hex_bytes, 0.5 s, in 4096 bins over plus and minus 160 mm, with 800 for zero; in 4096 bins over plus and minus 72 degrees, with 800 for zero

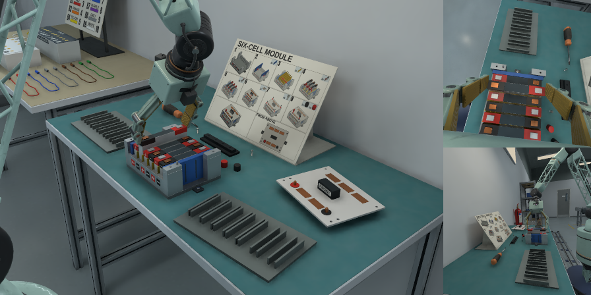R -164 551 1160, -30 87 39, 78 -1 63, 147. Camera 668, 0 46 89, 100 0 0

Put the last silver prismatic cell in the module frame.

7C180887980880780342D
